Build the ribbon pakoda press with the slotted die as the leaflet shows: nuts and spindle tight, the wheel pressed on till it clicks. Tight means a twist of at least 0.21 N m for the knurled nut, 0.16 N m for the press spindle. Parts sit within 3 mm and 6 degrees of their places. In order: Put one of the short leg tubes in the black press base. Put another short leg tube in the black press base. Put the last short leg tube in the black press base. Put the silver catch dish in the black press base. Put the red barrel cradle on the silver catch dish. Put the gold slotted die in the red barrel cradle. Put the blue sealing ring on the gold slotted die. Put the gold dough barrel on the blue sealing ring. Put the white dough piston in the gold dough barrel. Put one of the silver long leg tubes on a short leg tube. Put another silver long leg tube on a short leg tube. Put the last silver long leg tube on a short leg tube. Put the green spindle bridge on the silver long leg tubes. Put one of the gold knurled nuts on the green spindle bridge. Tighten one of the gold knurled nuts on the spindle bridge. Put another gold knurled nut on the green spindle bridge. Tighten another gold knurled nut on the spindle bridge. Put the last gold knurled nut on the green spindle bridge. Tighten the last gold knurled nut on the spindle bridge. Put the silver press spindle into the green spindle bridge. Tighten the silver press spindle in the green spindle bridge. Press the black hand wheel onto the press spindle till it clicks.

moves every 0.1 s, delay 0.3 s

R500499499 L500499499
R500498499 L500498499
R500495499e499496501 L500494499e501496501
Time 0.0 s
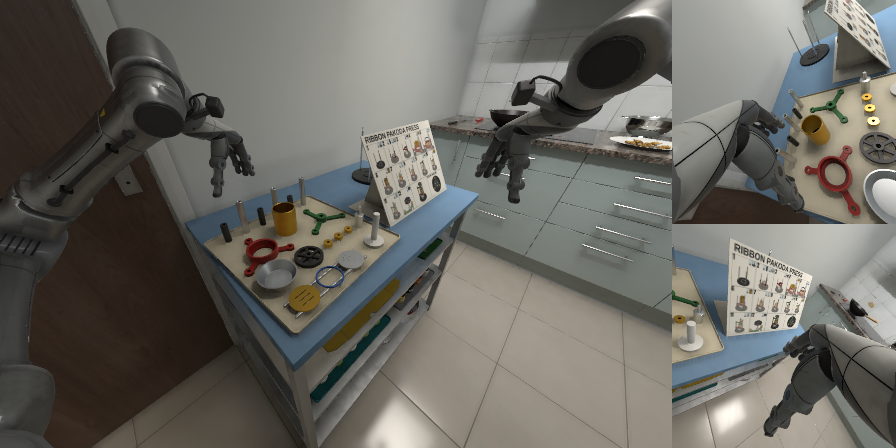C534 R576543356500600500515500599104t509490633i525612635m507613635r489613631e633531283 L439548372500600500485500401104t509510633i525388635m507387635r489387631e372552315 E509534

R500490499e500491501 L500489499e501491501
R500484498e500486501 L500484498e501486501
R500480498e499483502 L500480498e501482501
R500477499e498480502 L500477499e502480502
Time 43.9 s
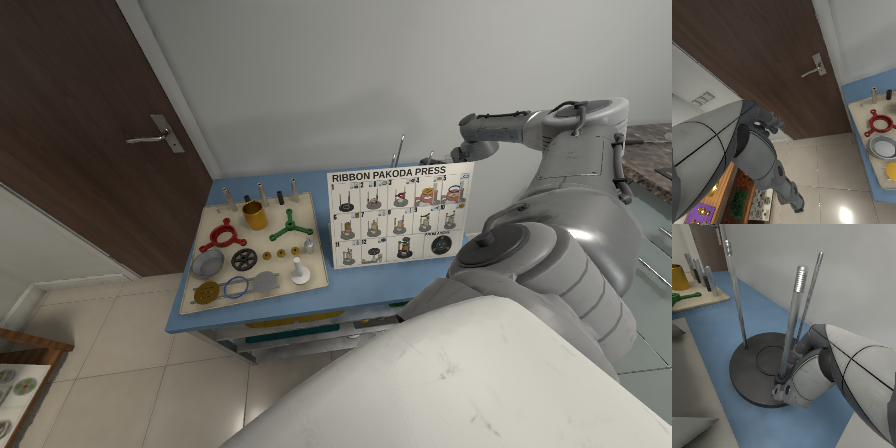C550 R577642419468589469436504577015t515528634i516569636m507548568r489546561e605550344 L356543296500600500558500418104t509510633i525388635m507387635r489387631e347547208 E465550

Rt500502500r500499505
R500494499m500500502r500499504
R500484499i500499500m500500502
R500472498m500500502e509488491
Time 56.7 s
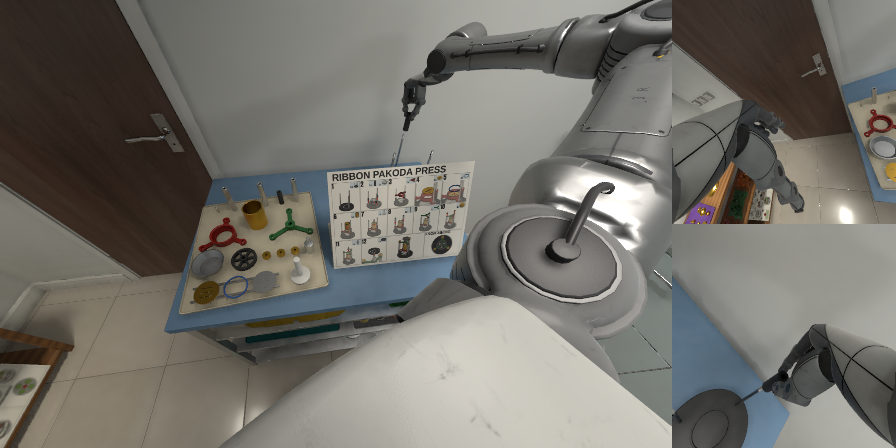C550 R558586444500600500456500590005t516535634i517564635m507549567r489547560e602519341 L356543296500600500558500418104t509510633i525388635m507387635r489387631e347547208 E465550

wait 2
R498499498
hold
R498498498
hold
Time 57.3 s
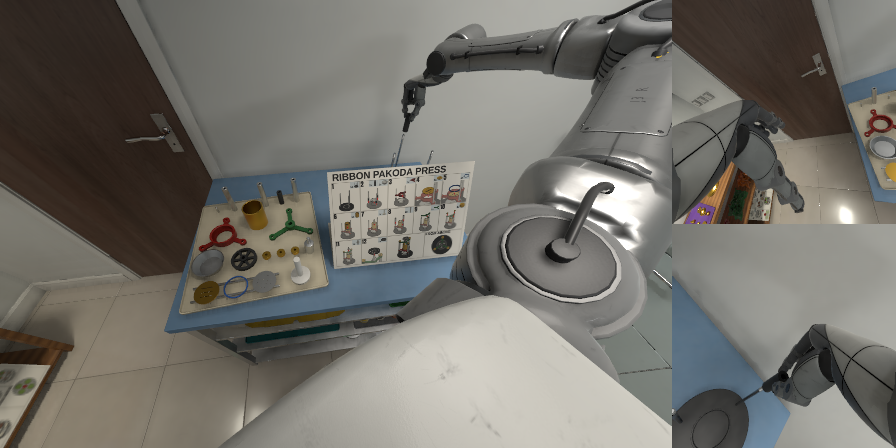C550 R558587444500600500456500590005t516535634i517564635m507549567r489547560e602519341 L356542296500600500558500418104t509510633i525388635m507387635r489387631e347547208 E465550

hold
hold
R500500499
R500503499t504517494i502485495
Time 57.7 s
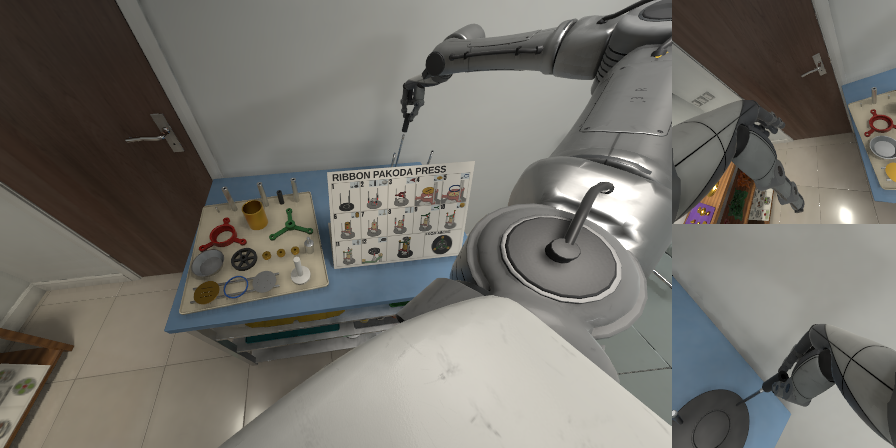C550 R557587444500600500456500590005t516535634i517564635m507549567r489547560e602519341 L356542296500600500558500418104t509510633i525388635m507387635r489387631e347547208 E465550

R500504499
R500504498
R500503498
R500503498
R500502498
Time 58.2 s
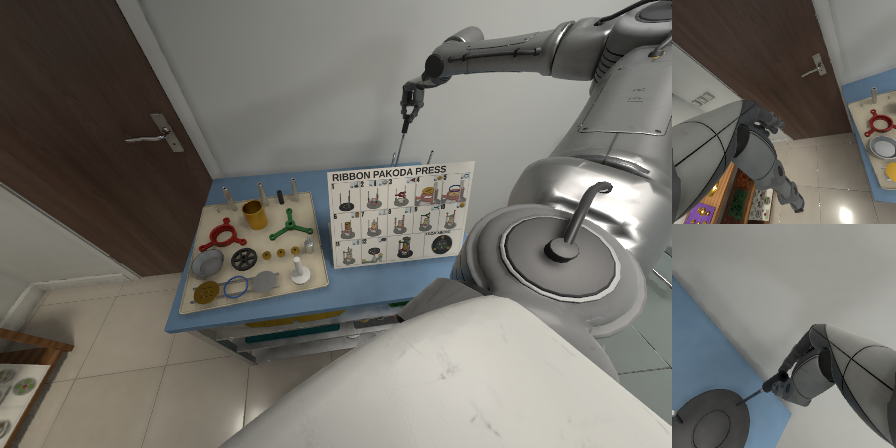C550 R557588444500600500456500590005t516536634i517565636m507549567r489547560e602519341 L356542296500600500558500418104t509510633i525388635m507387635r489387631e347547208 E465550

R500502498
R500503499
R500503499
R500503498t504515495
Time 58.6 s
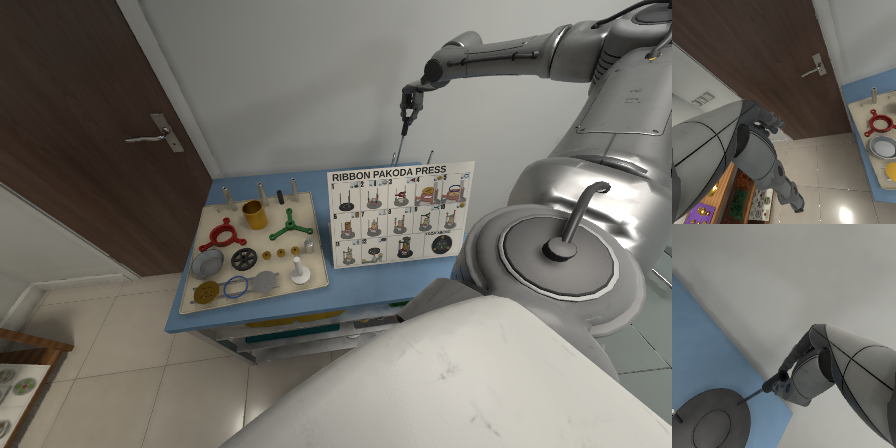C550 R557590444500600500456500590005t516536634i517565636m507549567r489547560e602520341 L356542296500600500558500418104t509510633i525388635m507387635r489387631e347547208 E465550

R500501498
hold
hold
R500507498499500501500
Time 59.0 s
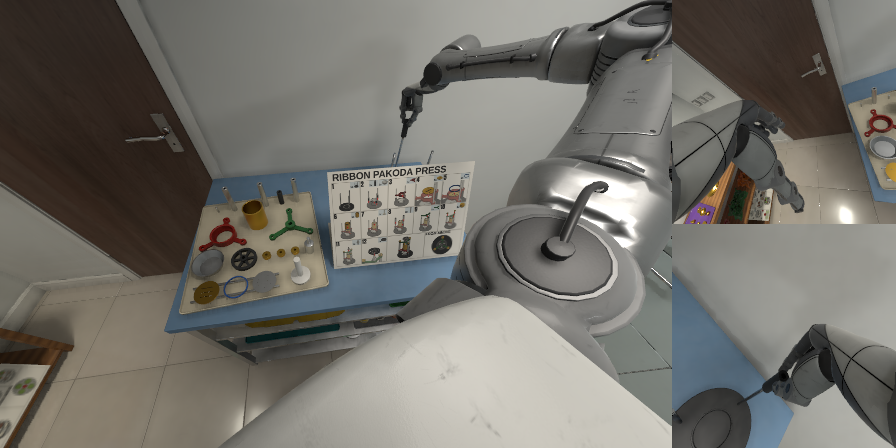C550 R557592444500600500456500590005t516536634i517565636m507549567r489547560e602520342 L356542296500600500558500418104t509510633i525388635m507387635r489387631e347547208 E465550

R500516499498500502500t504514496i502485495
R501520499497500505500t504513496i502486495
R501519499496500508500t504512497i502487496
R502516499496500509500t504512497i502488496
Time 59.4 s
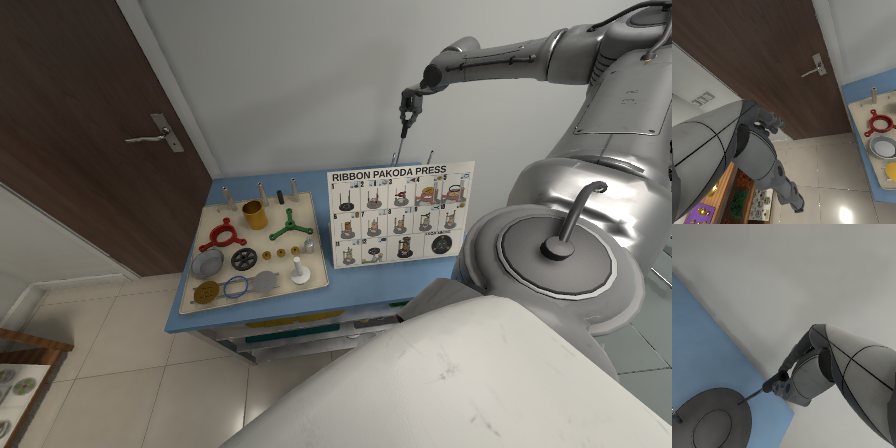C550 R557595444499600499456501590005t516536634i517565636m507549567r489547560e601521343 L356542296500600500558500418104t509510633i525388635m507387635r489387631e347547208 E465550

R502514500496500510500t504512496
R502513499495500510500t504511496
R501513499495500509500t504511496i501489496
R502513499495500509500t504511497
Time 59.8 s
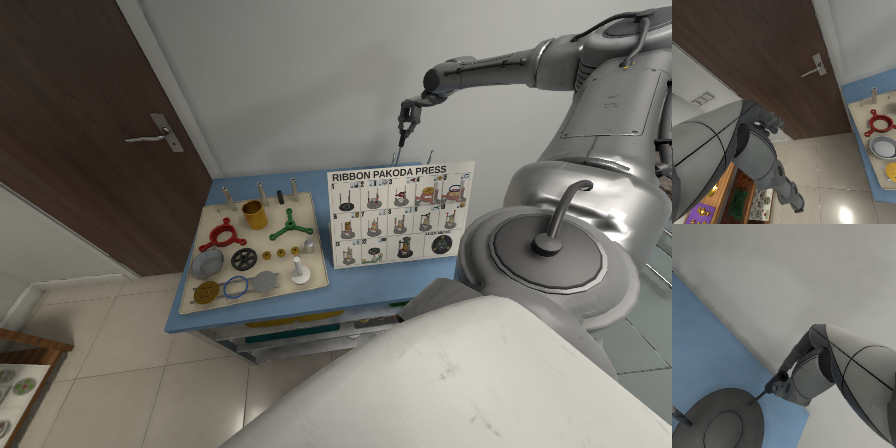C550 R558603444488599493456501590005t516536634i517565636m507549567r489547560e599524346 L356542295500600500558500418104t509510633i525388635m507387635r489387631e347547208 E465550

R501513499496500510500t504511497
R502514499496500510500t504511497
R501517499496500509500t504511497
R501524499496500507500t504511497
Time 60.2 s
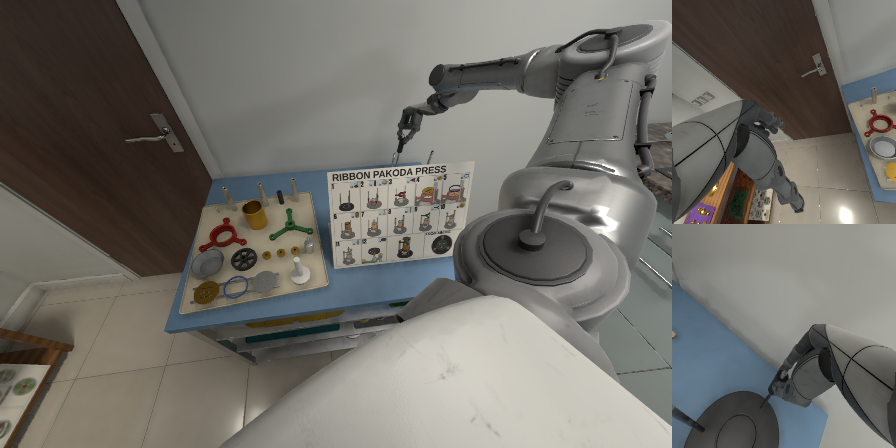C550 R558609444474595486456501590005t516536634i517565635m507549567r489547560e596530349 L356542295500600500558500418104t509510633i525388635m507387635r489387631e347547208 E465550

R500531499497500505500t504511497e492533509
R500535499t504511497e495536506
R501537498t504511497
R500535498t504511497e494534503 Le500502503
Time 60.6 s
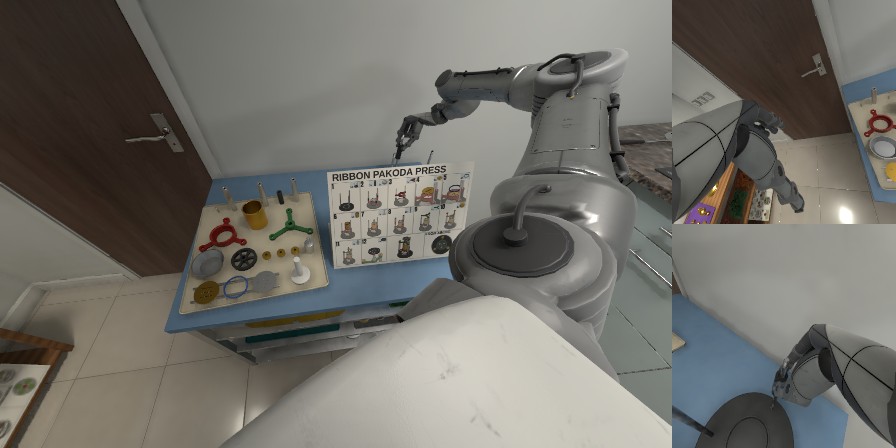C550 R558618444463591481456501590005t516536634i517565635m507549567r489547560e593541353 L356542295500600500558500418104t509510633i525388635m507387635r489387631e347547208 E465550

R499532498t504510497e495534502
R500527498500501500500t504510497e494529501 Le499499500
R500518498t504510497e495521501
R500508498t503510497i501490497e496512502
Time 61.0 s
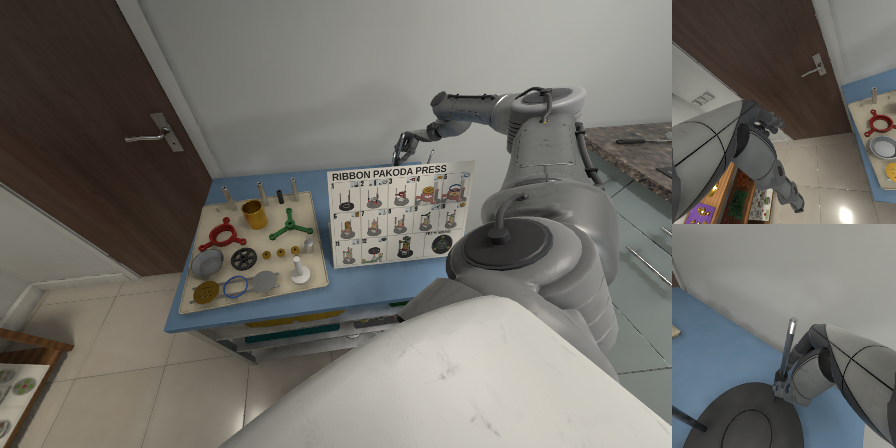C550 R558634444461590480456501590005t516536634i517565635m507549567r489547560e592555353 L356543295500600500558500418104t509510633i525388635m507387635r489387631e347547208 E465550

Rt503510497e497506502
Rt504510497
Rt504510498
Rt503508498i501492498
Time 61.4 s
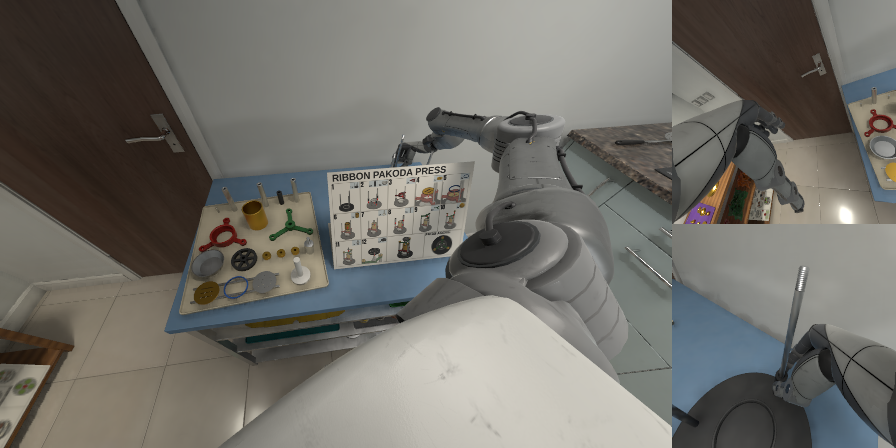C550 R558642444461590480456501590005t516536633i517565635m507549567r489547560e591560353 L356543295500600500558500418104t509510633i525388635m507387635r489387631e347547208 E465550

Rt501503499i500497499
Rt500500499i500501500
Rt500499500
Ri500501500
Rt500499500i500501500
Rt500497500i500503500
Rt499493500i500507500m500498503r500498503
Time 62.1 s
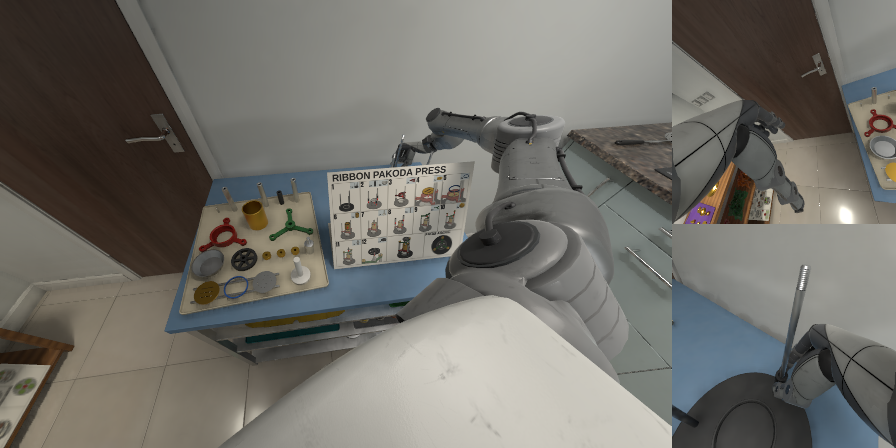C550 R558642444461590480456501590008t516534634i517567636m507549567r489547560e591560353 L356543295500600500558500418104t509510633i525388635m507387635r489387631e347547208 E465550

Rt499493500i500507500m500499505r500497507
Rm500498508r500497507
Rm499499508r500499506
Rm499500507r500499504
R500497499m500500502r500500503
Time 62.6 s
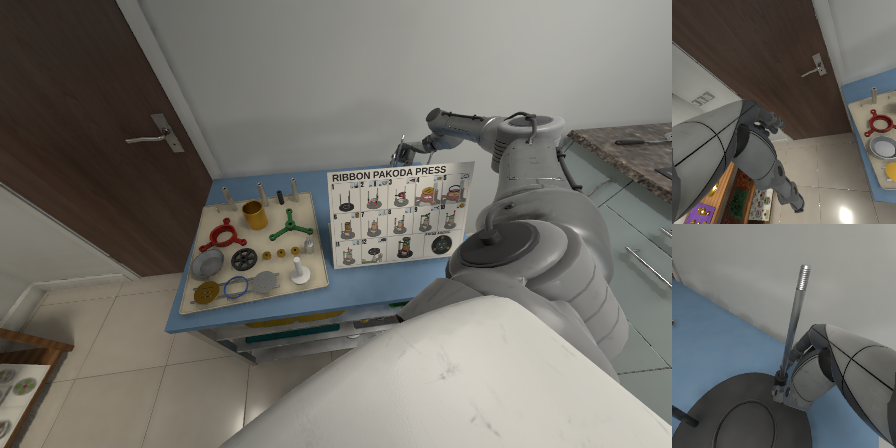C550 R558642444461590480456501590017t515527634i517574636m507547571r489544565e591560353 L356543295500600500558500418104t509510633i525388635m507387635r489387631e347547208 E465550

R500489499m500500502r500500502
R500479498m500500502
R500466498
R500456498
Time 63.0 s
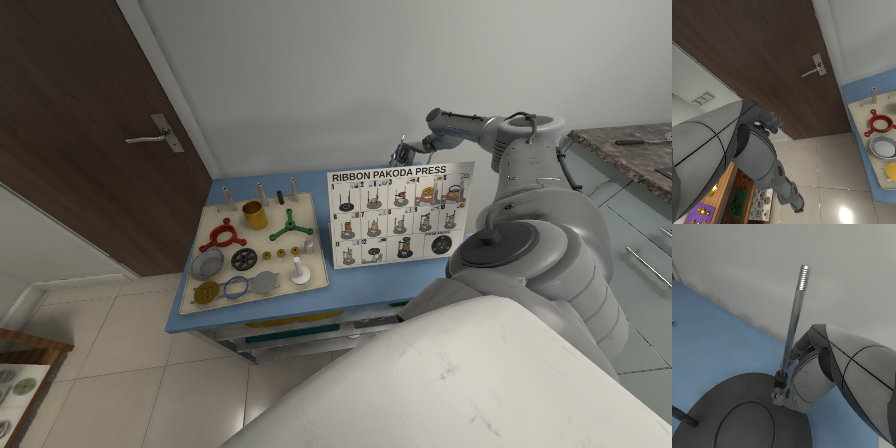C550 R558641444461590480456501590019t515526634i517576636m507547578r489543570e592559353 L356543295500600500558500418104t509510633i525388635m507387635r489387631e347547208 E465550

R499446499
R499440499
R500436499e505467494
R499435498t500499501i500501500
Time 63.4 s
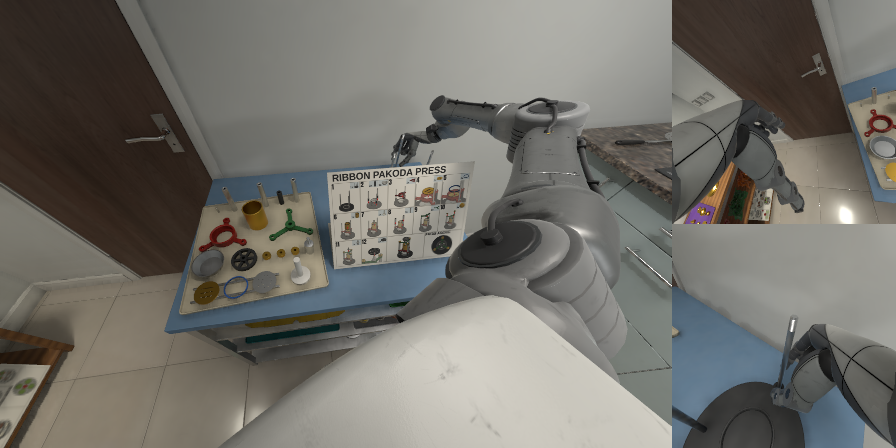C550 R558626444461590480456501590019t515526634i517576636m507546580r489544571e597548350 L356543295500600500558500418104t509510633i525388635m507387635r489387631e347547208 E465550

R492437496500502500500
R482443493501506498500
R465462488501510497500
R449484482501512496500i499500500
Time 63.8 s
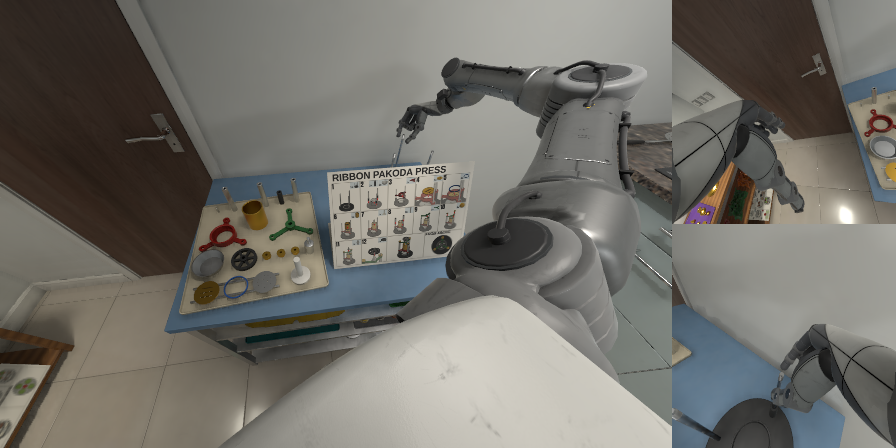C550 R558599444461590480457501590020t514526634i517576636m507547580r489544571e601534346 L356543295500600500558500418104t509510633i525388635m507387635r489387631e347547208 E465550

R441502480502514495500
R439512480502516495500
R439517480502517495500
R439519480502519495500
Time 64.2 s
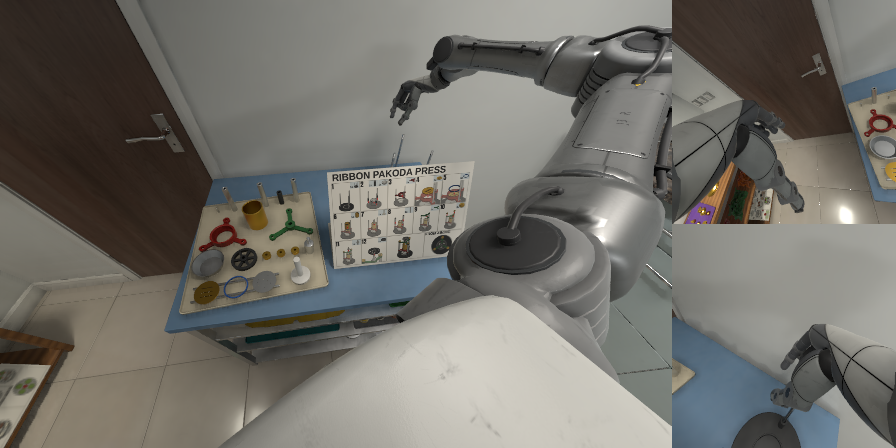C550 R541587439464593487471502596020t514525635i516577636m507547580r489544571e604527342 L356543296500600500558500418104t509510633i525388635m507387635r489387631e347547208 E465550

R440519480501520494500
R440518481501521494500e459525534
R440518482500521493500e447526537
R440518482499521492500e436526537
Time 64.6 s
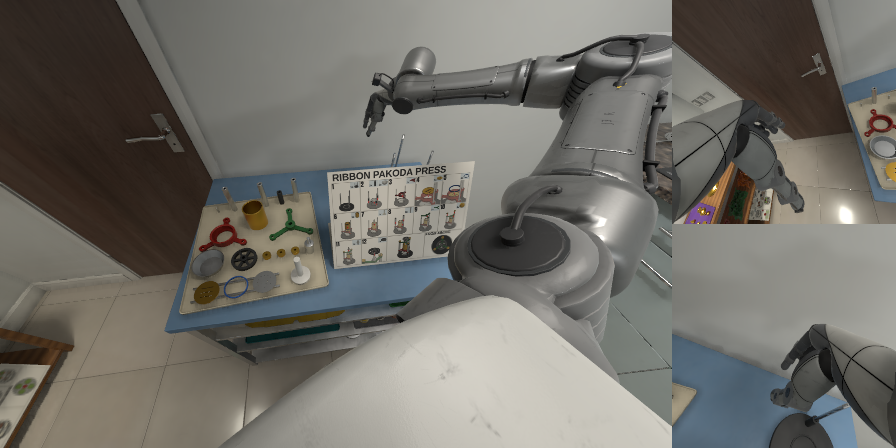C550 R516594431471596498497501600020t514525635i516577636m507547580r489544571e597533350 L356543296500600500558500418104t509510633i525388635m507387635r489387631e347547208 E465550

R441519482498522492500
R441519482498521492500
R441520481497520493500
R441520481497519493500e413520513
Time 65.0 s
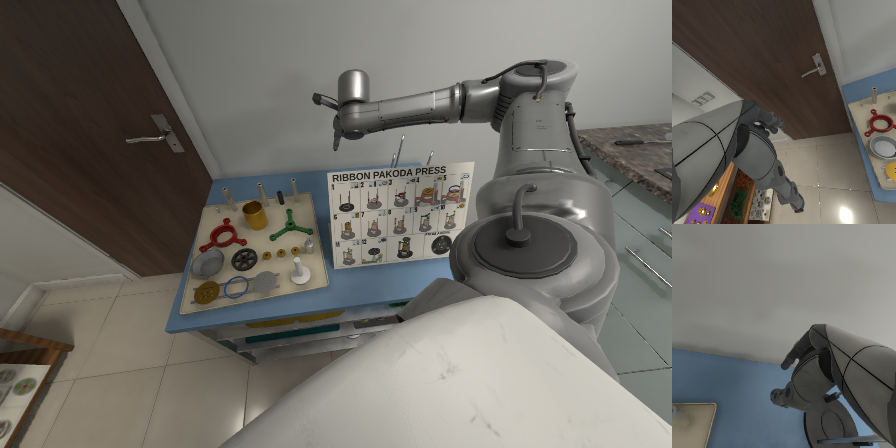C550 R491603424481598505528500596020t514525635i516577636m507547580r489544571e573544364 L356543296500600500558500418104t509510633i525388635m507387635r489387631e347547208 E465550

R442521482496518493500e412517505
R443523483496517494500
R448528483497514495500
R456533485498512496500
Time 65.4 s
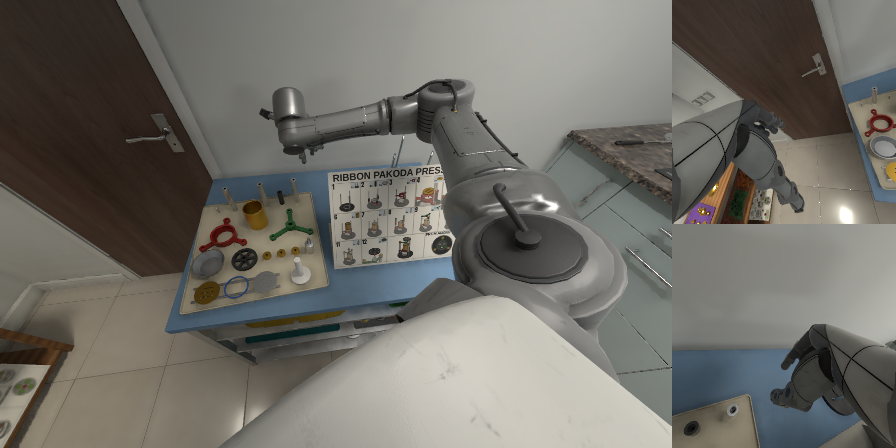C550 R466611417492600505554500584020t514525635i516577636m507547580r489544571e538552369 L356543295500600500558500418104t509510633i525388635m507387635r489387631e347547208 E465550

R471534490498509498500
R485533494499506499500
R496527497e481514491
R501520499500501500500
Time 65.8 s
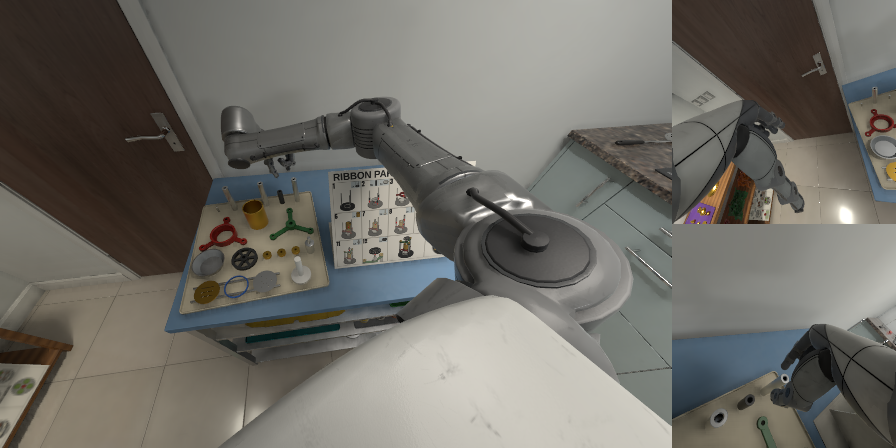C550 R445623410499600501570500571020t514525635i516577636m507547580r489544571e511562364 L357542295500600500558500418104t509510633i525388635m507387635r489387631e348546208 E465550

R502510500
hold
hold
hold
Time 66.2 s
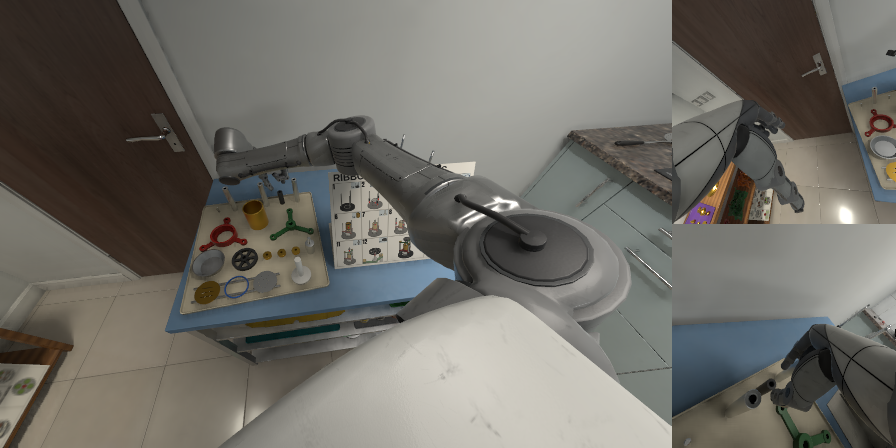C550 R443634410500600500573499568020t514525635i516577636m507547580r489544571e507567362 L357543295500600500558500418104t509510633i525388635m507387635r489387631e348547208 E465550

hold
hold
R502499500
R503499500
hold
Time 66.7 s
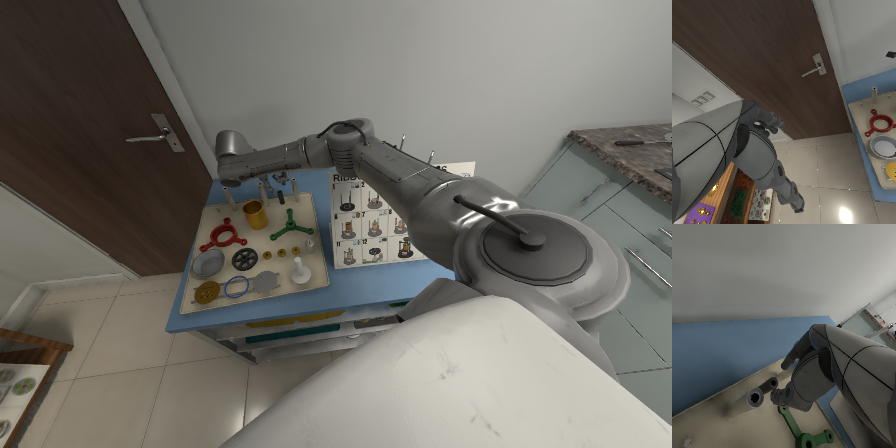C550 R443634410500600501573499569020t514525635i516577636m507547580r489544571e507567362 L357543295500600500558500418104t509510633i525388635m507387635r489387631e348546208 E465550

hold
R502500499
hold
hold
Re495489500
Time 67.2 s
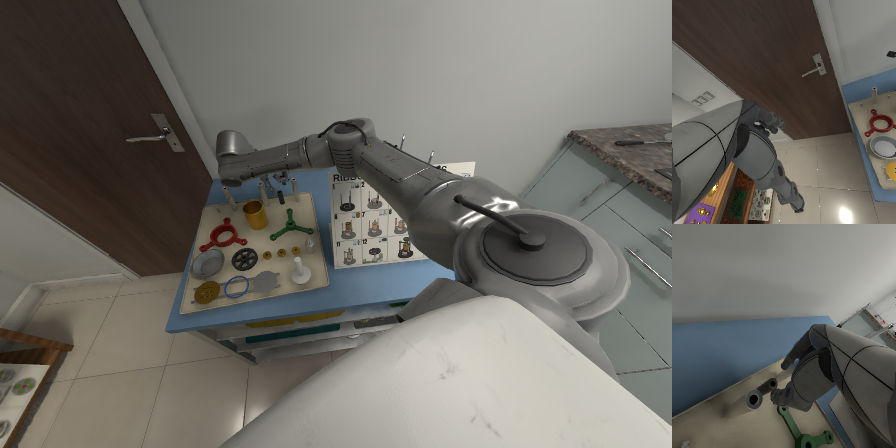C550 R443634410500600501573499568020t514525635i516577636m507547580r489544571e507567362 L357543295500600500558500418104t509510633i525388635m507387635r489387631e348546208 E465550

Re491477502
R501497500e489474501
Re490475499
Re491480498
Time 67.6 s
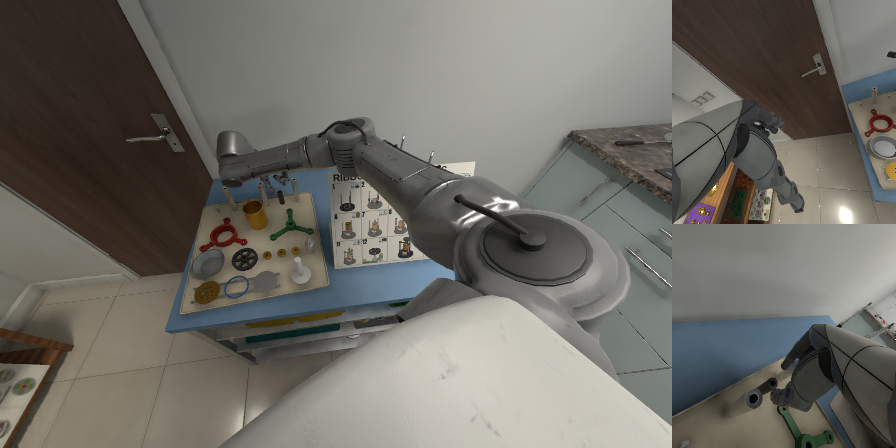C550 R443635410500600501573499569020t514525635i516577636m507547580r489544571e507562362 L357543295500600500558500418104t509510633i525388635m507387635r489387631e348547208 E465550

hold
hold
hold
R502509499499500500500
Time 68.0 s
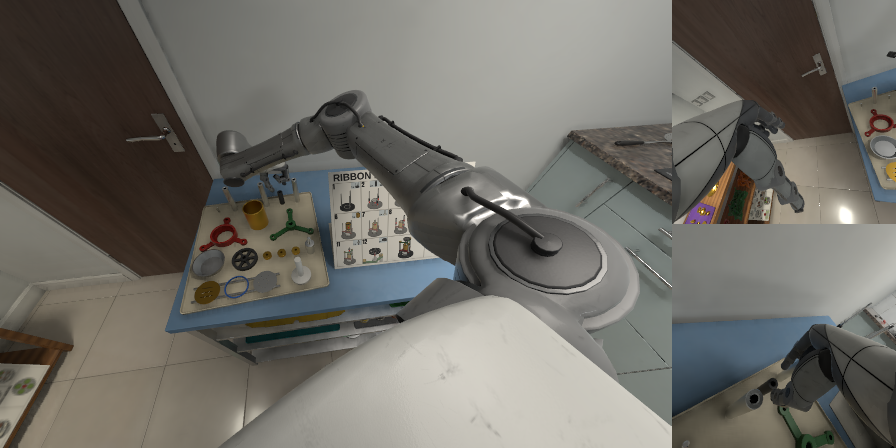C550 R443634410500600501573499569020t514525635i516577636m507547580r489544571e504553363 L357543295500600500558500418104t509510633i525388635m507387635r489387631e348546208 E465550

R502518499
R502521499
R501519499
R501511499
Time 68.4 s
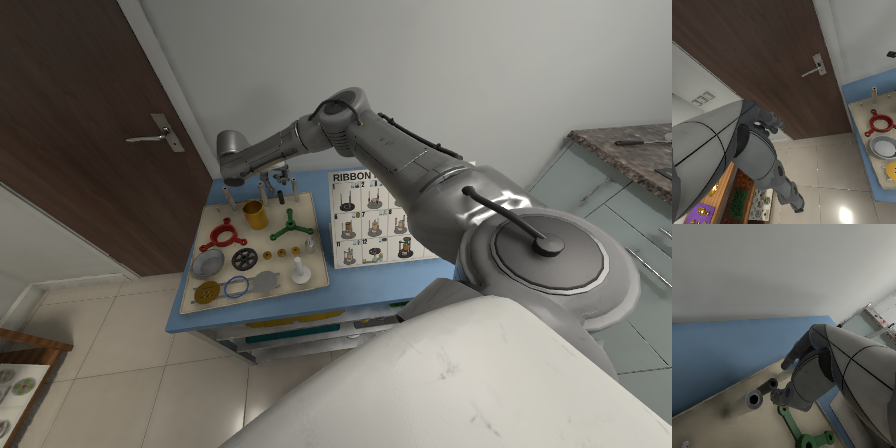C550 R443637410500600500573500568020t514525635i516577636m507547580r489544571e503556362 L357543295500600500558500418104t509510633i525388635m507387635r489387631e348546208 E465550

hold
hold
Rt500503500i500497500
Rt501506500i500494500
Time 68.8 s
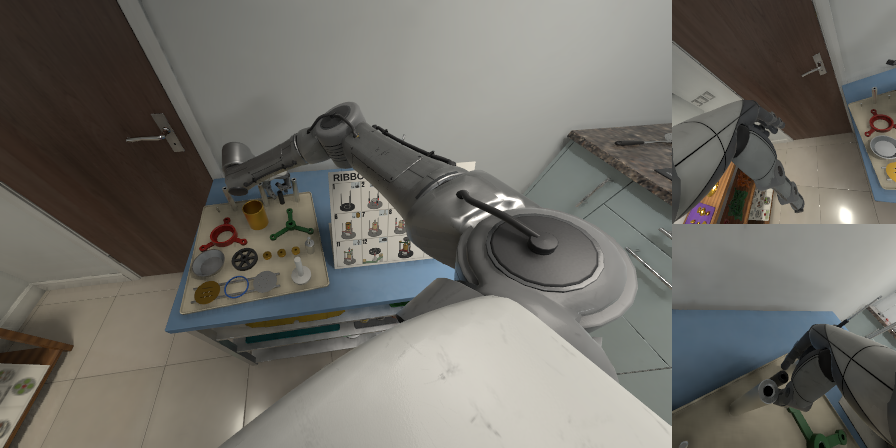C550 R443644410500600500573500569020t514525635i516577636m507547580r489544571e503560361 L357543295500600500558500418104t509510633i525388635m507387635r489387631e348546208 E465550

Rt501506500i500494500
Rt501506500i500494500
Rt501505500i501494500
Rt501505500i501494500
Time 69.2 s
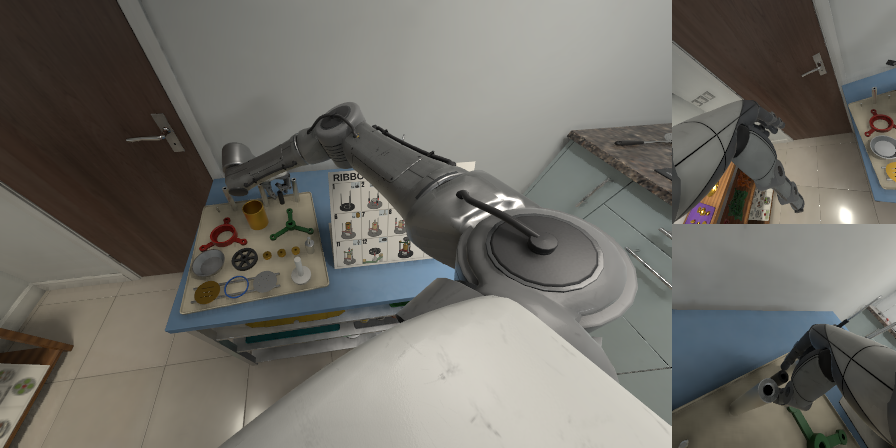C550 R443644410500600500573500569015t515529635i516573636m507547580r489544571e502560361 L357543295500600500558500418104t509510633i525388635m507387635r489387631e348546208 E465550

Rt501505500i501493500
Rt500502499i500497499
Rt501508497i501491497m500500499r500500499
Rt501514495i502486495m500500496r500500497
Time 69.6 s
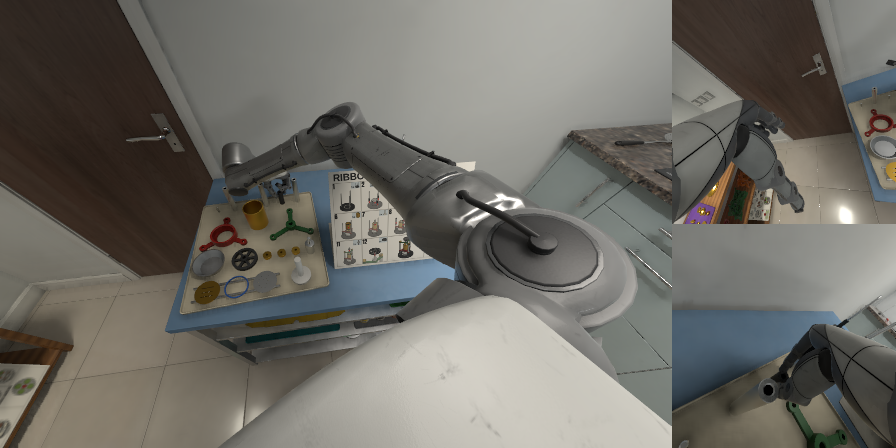C550 R443644410500600500573500569006t516534635i517567636m507547580r489544571e502560361 L357543295500600500558500418104t509510633i525388635m507387635r489387631e348546208 E465550

Rt502518494i503483494
Rt501517494m500500496r500500497
Rt501517495m500500497r500500497
Rt502517495m500500497r500500497
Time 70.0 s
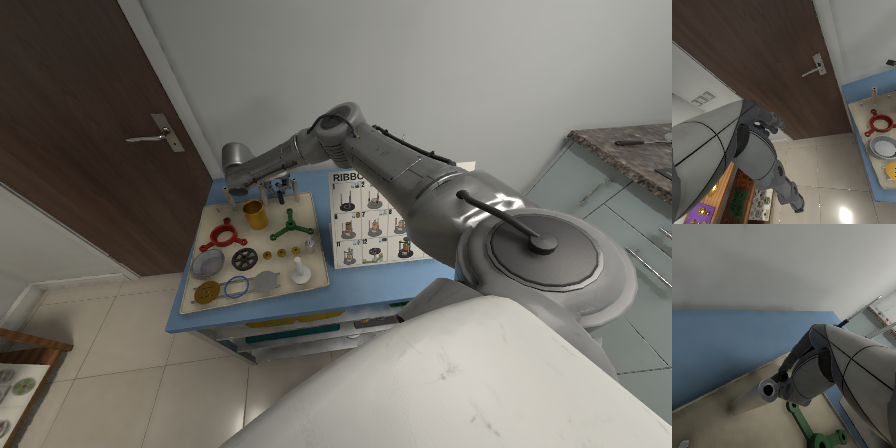C550 R443644410500600500573500569005t516535634i517565636m507547578r489544569e503560361 L357543295500600500558500418104t509510633i525388635m507387635r489387631e348546208 E465550

Rt501517495m500500497r500500497
R502498500t502517495m500500497r500501497
R502490500t502516495m500500497r500501497
R502480499t502516495m500500497r500501497e499488502
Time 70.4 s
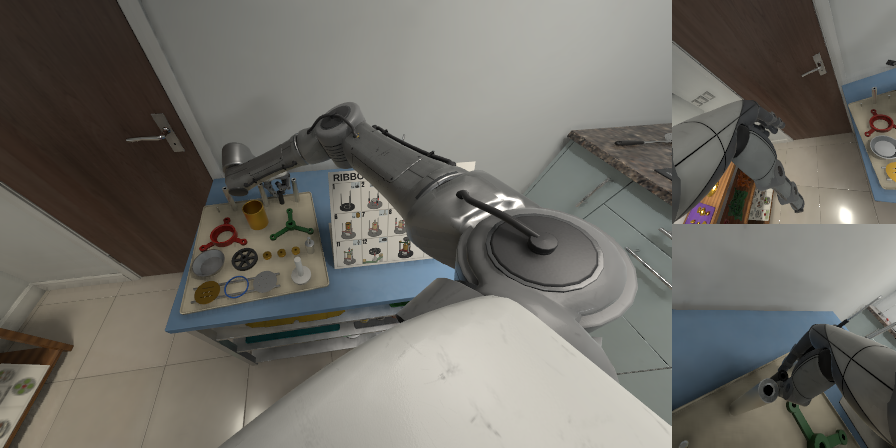C550 R443644410500600500573500569004t516536634i518565636m507547574r489544565e502560361 L357543295500600500558500418104t509510633i525388635m507387635r489387631e348546208 E465550

R502468499t502517495m500500497r500501498e502479503
R503459500500499500500t502517495m500501498
R507450500499493500500t502517495m500501498r500501499
R515446500499487500500t502517495m500502499
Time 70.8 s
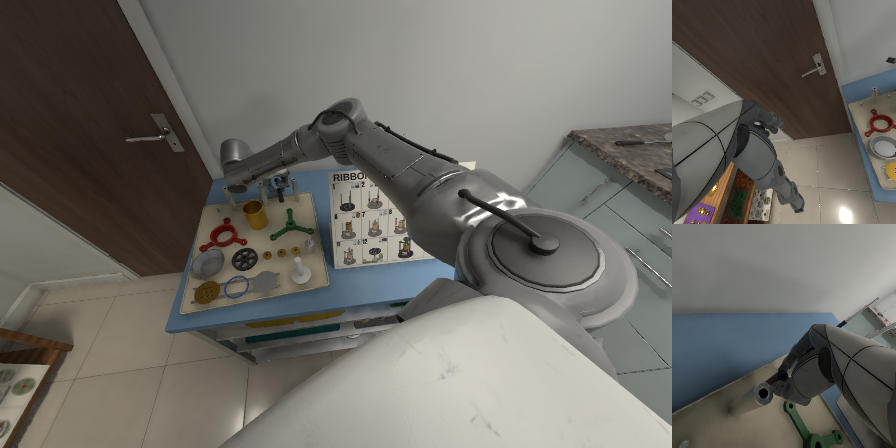C550 R443638410500600500573500569004t516536634i518565636m507547570r489545562e504554363 L357543295500600500558500418104t509510633i525388635m507387635r489387631e348546208 E465550

R530448501500480500500t502517494m500501499e549460512
R543455502500474500500
R552465502499470500500
R557473502499468500500
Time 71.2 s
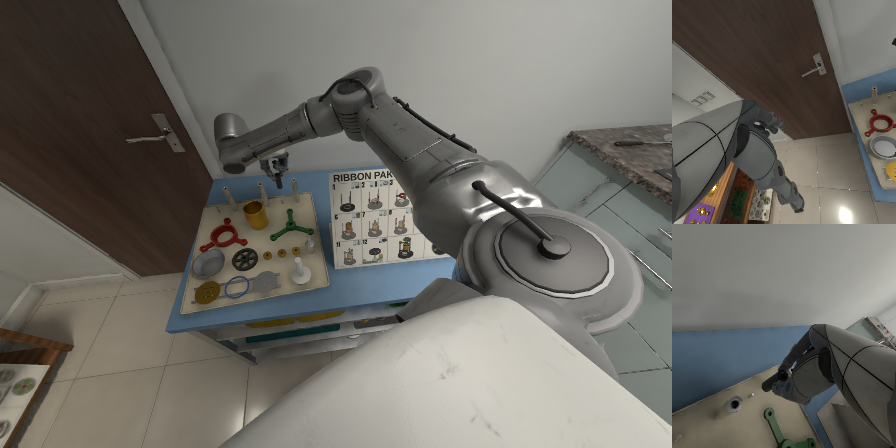C550 R447617410500600500563500578005t516536634i518565636m507549568r489546561e519539367 L357543295500600500558500418104t509510633i525388635m507387635r489387631e348547208 E465550

R557480502499466500500e582482492
R555483502499465500500e580484484
R554484502499465500500e576488478
R553485501499465500500e571489472
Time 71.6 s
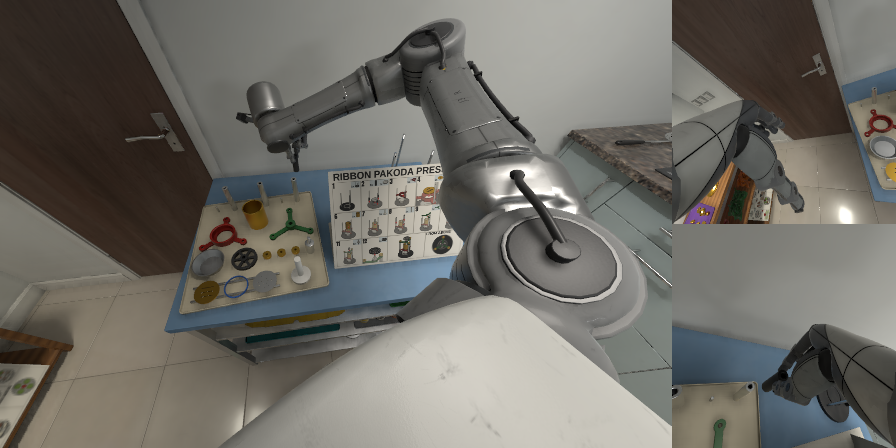C550 R469603411500600501523499597005t516536634i518565636m507549568r489546560e553527367 L357542295500600500558500418104t509510633i525388635m507387635r489387631e347546208 E465550

R553484501499465500500
R553484501499465501500
R554484502499466501500
R554483503500467501500
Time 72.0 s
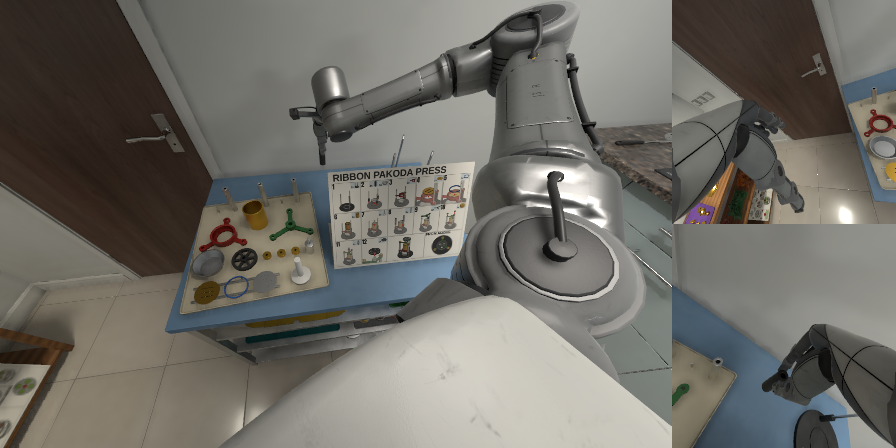C550 R491597412501600500471500596005t516536634i518565636m507549568r489546560e583522356 L356543295500600500558500418104t509510633i525388635m507387635r489387631e347547208 E465550

R554482503500468501500
R555482503500470500500
R555483502500473500500
R555484501499475500500
